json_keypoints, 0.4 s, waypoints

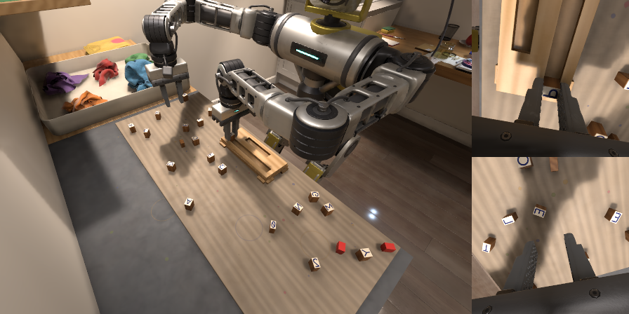R 414 -250 126, 0 0 -100, 99 -13 0, 35. L 314 -75 50, 0 0 -100, 100 2 0, 19. Base. Camera 640 348 513, -43 -53 -73, -78 62 2
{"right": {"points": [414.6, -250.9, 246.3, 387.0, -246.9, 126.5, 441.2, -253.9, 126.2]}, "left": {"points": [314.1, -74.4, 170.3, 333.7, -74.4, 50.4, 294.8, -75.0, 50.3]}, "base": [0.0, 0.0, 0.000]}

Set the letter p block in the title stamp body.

{"right": {"points": [414.7, -250.6, 246.1, 387.1, -246.6, 126.2, 441.3, -253.5, 125.9]}, "left": {"points": [315.2, -76.4, 169.3, 325.4, -76.5, 49.4, 305.4, -76.8, 49.3]}, "base": [-0.1, -0.1, 0.000]}
